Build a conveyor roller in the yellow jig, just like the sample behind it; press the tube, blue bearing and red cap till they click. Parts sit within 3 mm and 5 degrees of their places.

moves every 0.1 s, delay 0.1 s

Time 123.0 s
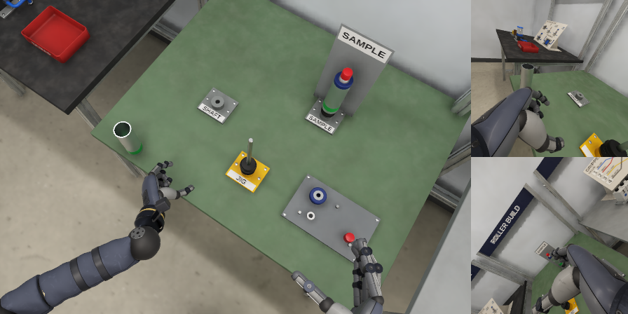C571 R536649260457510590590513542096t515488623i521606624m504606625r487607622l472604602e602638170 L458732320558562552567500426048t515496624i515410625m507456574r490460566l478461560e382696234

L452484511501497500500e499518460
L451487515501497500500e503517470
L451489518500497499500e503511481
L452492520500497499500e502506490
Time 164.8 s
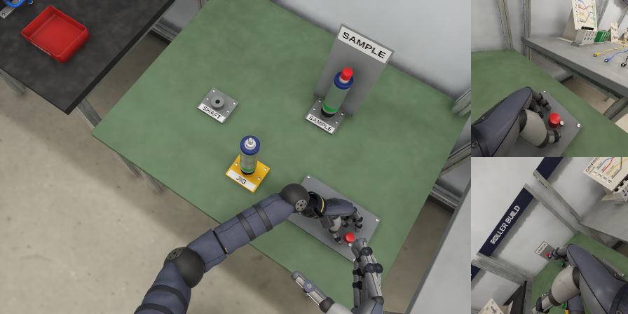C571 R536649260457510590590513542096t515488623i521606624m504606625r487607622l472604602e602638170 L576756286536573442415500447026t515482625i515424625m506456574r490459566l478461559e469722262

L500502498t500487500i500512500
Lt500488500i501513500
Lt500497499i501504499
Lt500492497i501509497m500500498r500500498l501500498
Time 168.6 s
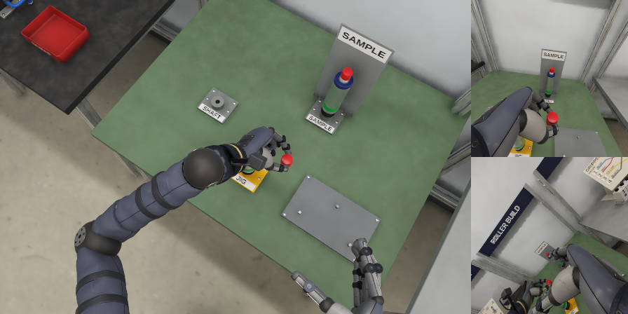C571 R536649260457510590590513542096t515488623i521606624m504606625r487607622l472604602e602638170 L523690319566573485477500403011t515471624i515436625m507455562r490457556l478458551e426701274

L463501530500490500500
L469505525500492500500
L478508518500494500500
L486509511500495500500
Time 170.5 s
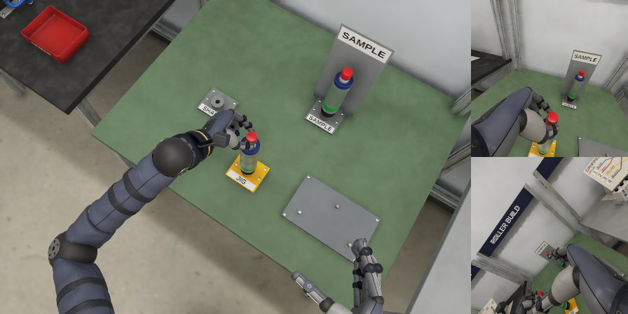C571 R536649260457510590590513542096t515488623i521606624m504606625r487607622l472604602e602637170 L507696332568573496495500400011t515471624i515436625m507455562r490457556l478458551e414700268

L500505500
L500504500
L500503500
hold
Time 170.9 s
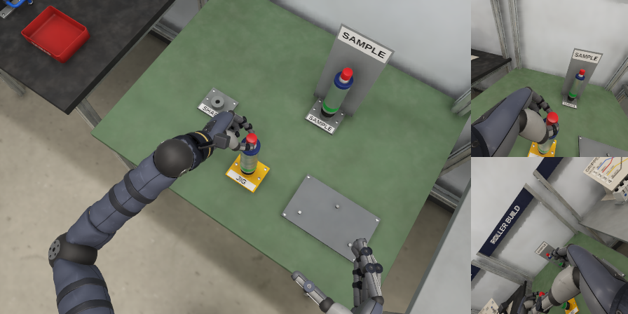C571 R536649260457510590590513542096t515488623i521606624m504606625r487607622l472604602e602637170 L507698332568573496495500400011t515471624i515436625m507455562r490457556l478458551e413701268

hold
hold
L500504500t502478492i504522492m500500501
L499508500t502472489i505527489
L499509500
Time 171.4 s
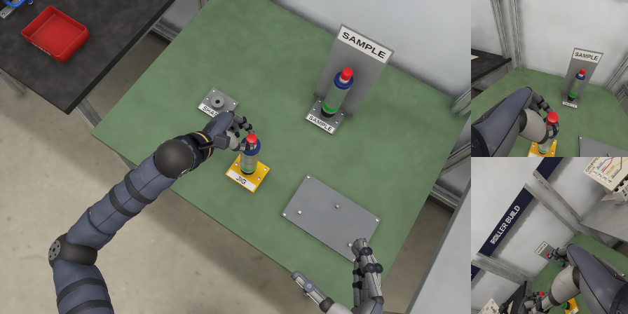C571 R536649260457510590590513542096t515488623i521606624m504606625r487607622l472604602e602637170 L507699333568573496495500400010t515471624i515436625m507455563r490457556l478458551e413701267

L500507500i505528488
L501506500
L501507500
L501507500
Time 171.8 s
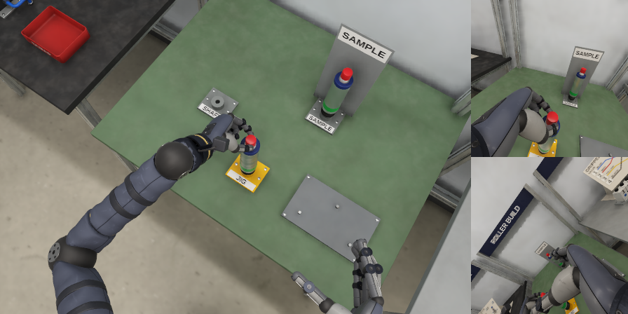C571 R536649259457510590590513542096t515488623i521606624m504606625r487607622l472604602e602637170 L506701333569573497495500400009t516470624i515436625m507455563r490457556l478458551e413702266

hold
L500502500
L500497500
L501492500
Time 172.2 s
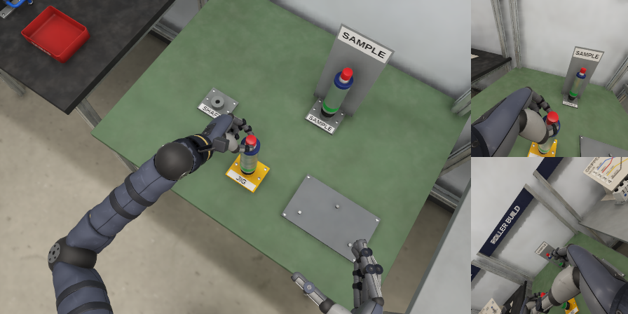C571 R536649259457510590590513542096t515488623i521606624m504606625r487607622l472604602e602638170 L506701333569573497495500400009t516470624i516436625m507455563r490457556l478458551e413702266

L501489499
L500489499
hold
hold
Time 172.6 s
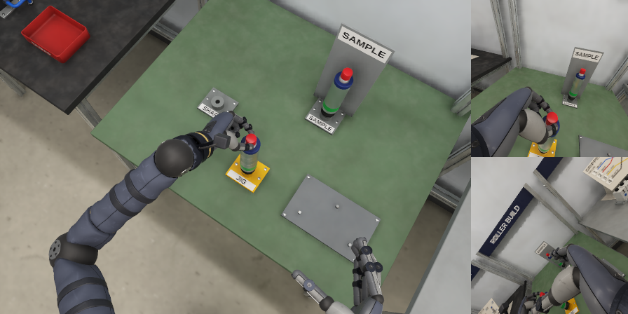C571 R536649260457510590590513542096t515488623i521606624m504606625r487607622l472604602e602638170 L507699333568573496495500400009t514470624i515436625m507455563r490457556l478458551e413701268

hold
L499503500t505472489m500500499
L499506500
L499505500
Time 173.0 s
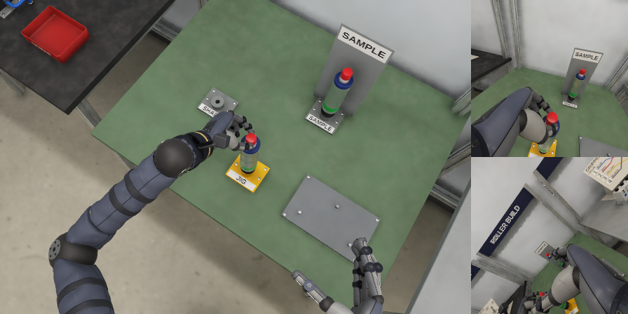C571 R536649260457510590590513542096t515488623i521606624m504606625r487607622l472604602e602637170 L506699333568573496495500400009t514470624i515436625m507455563r490457556l478458551e413701267

L500501500t503479493i503521492
Lt501493498i501507498
Lt499501500i500499500
Lt499502500i500498500
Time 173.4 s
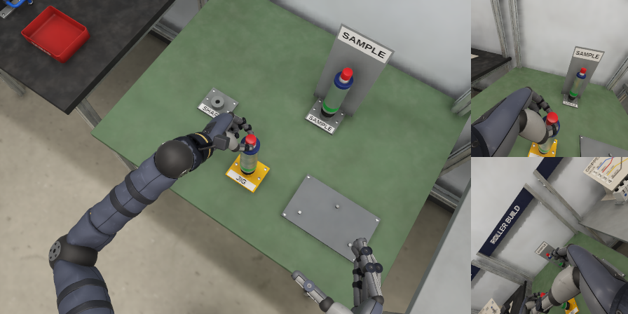C571 R536649260457510590590513542096t515488623i521606624m504606625r487607622l472604602e602637170 L506701333568573496495500400011t515471624i515435625m507455562r490457556l478458551e413702267

Lt500503500i500497500
Lt500504500i500497500
Lt501512500i500489500m500501505r500500503l501502503
Lt501510500i500491500m500502507r500501504l500501503
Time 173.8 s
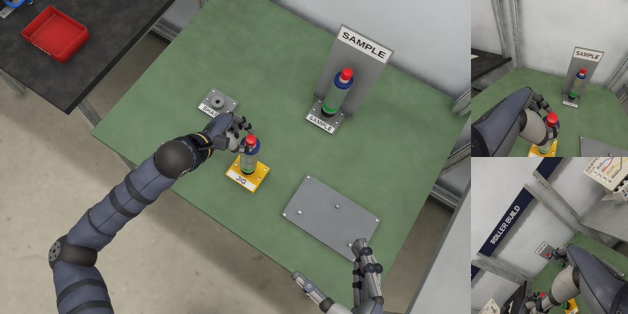C571 R536649260457510590590513542096t515488623i521606624m504606625r487607622l472604602e602637170 L506701333568573496495500400020t514477624i515429625m507455563r490458557l478459552e413702267

Lm500502508r500502507l501502505
Lm499500506r500501504l500501503
Lm499499505r500499503
Lr500500502l500500502
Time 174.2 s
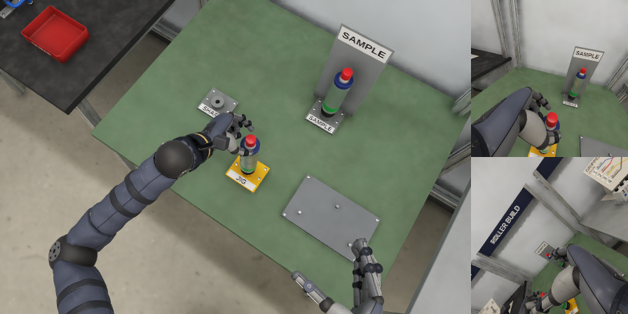C571 R536649260457510590590513542096t515488623i521606624m504606625r487607622l472604602e602638170 L506701333568573496495500400029t515484624i515423625m506457572r490459562l478460556e413702267

Lr500500502
L500500499
Lr500500502l501500501
Ll501500501
Lr500501501
L499499500l500500501
L491496500
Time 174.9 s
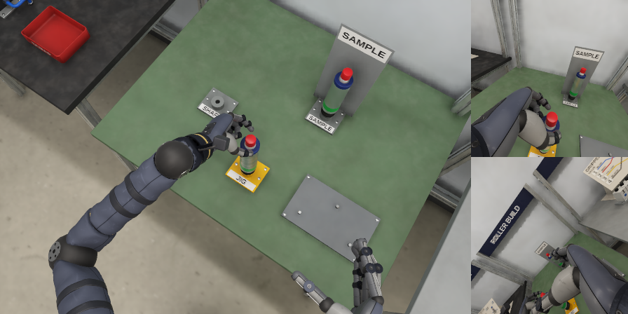C571 R536649260457510590590513542096t515488623i521606624m504606625r487607622l472604602e602637170 L506701333568573496495500400030t515484624i515423625m506456574r490459566l479461559e413702267

L481492501
L469489501
L460487501
L456486502
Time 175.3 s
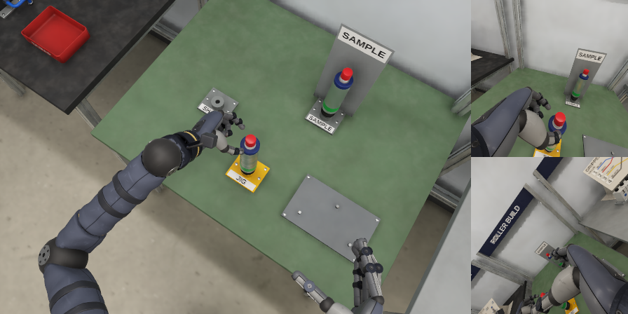C571 R536649260457510590590513542096t515488623i521606624m504606625r487607622l472604602e602637170 L499698333568573496495500400030t515484624i515423625m506456574r490460566l478461559e408699265

L457486504
L463489504
L470492503
L479495502
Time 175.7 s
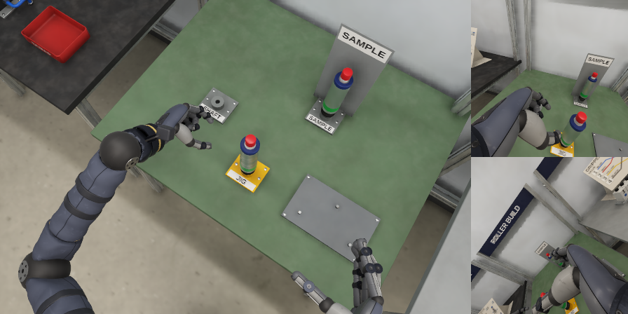C571 R536649260457510590590513542096t515488623i521606624m504606625r487607622l472604602e602638170 L481692334568573497495500400030t515484624i515423625m506456574r490460566l478461559e401699259

L486497501
L493499500
hold
L500500500
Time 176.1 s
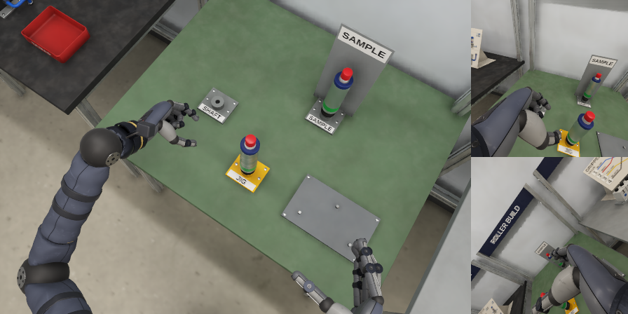C571 R536649260457510590590513542096t515488623i521606624m504606625r487607622l472604602e602638170 L474691335568573496495500400030t515484624i515423625m506456574r490460566l478461560e400700257

hold
hold
hold
hold
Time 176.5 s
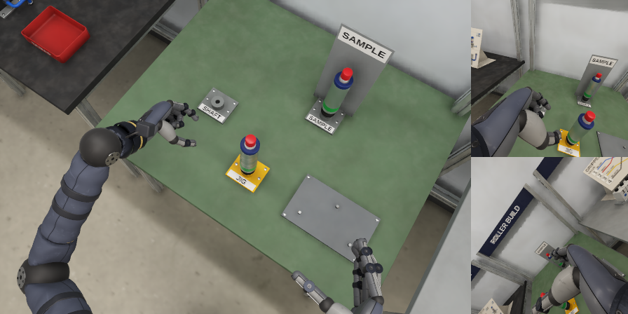C571 R536649260457510590590513542096t515488623i521606624m504606625r487607622l472604602e602637170 L474691335568573496495500400030t515484624i515423625m506456574r490460566l478461560e400700257

hold
hold
hold
hold
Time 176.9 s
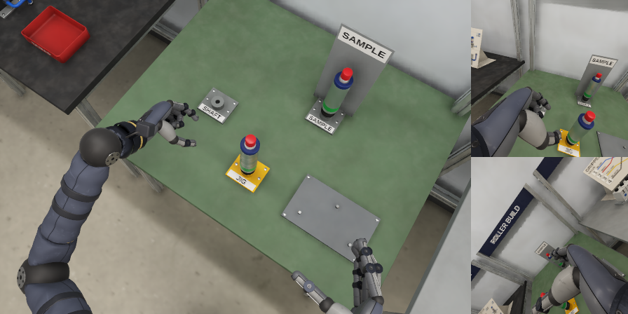C571 R536649260457510590590513542096t515488623i521606624m504606625r487607622l472604602e602637170 L474691335568573496495500400030t515484624i515423625m506456574r490460566l478461560e400700257

done
